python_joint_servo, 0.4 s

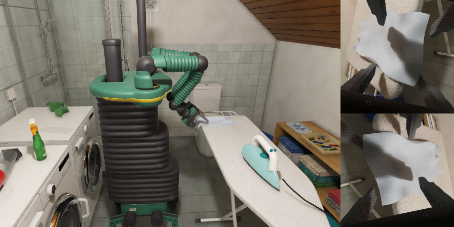R joints -17 85 22 123 -161 81 80, 416 17 878, 75 16 -64, 65 2 76, 88. L joints -20 85 -1 132 8 -87 -75, 411 118 877, 76 -12 -63, -64 -2 -77, 87. Torso joints 821. Base. Camera 123 -1332 1524, 5 92 -38, 100 -5 0
right.servo_j([-0.292, 1.475, 0.389, 2.141, -2.803, 1.416, 1.400])
right.gripper.move(0.088)
left.servo_j([-0.357, 1.479, -0.025, 2.301, 0.138, -1.513, -1.315])
left.gripper.move(0.087)
torso.move(0.821)
base.move(0.000, 0.000, 0.000)

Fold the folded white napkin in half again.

right.servo_j([-0.288, 1.428, 0.409, 2.200, -2.779, 1.429, 1.398])
right.gripper.move(0.060)
left.servo_j([-0.363, 1.427, -0.024, 2.371, 0.141, -1.529, -1.311])
left.gripper.move(0.060)
